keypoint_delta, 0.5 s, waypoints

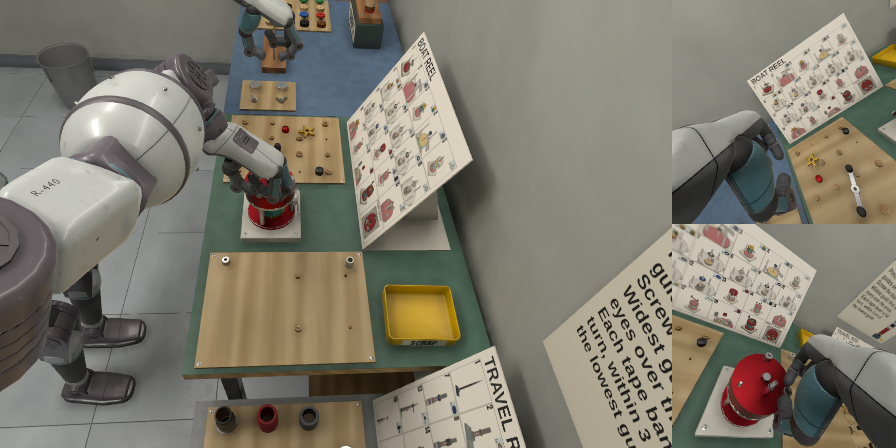R -94 622 552, 0 100 -2, 96 -1 -27, 7, tips 24 38 133, 26 77 135, 9 53 85. L -102 540 903, 0 100 -1, -100 0 -7, 13, tips 24 -35 134, 26 -81 135, 9 -54 93. Base. Camera 728, 6 78 62, 100 -8 0

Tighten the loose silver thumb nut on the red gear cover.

R502499500502501477501501529t500499500i500501501m500501504 L500500500496500499505500500t500501500i500499500m500500499 B500500500
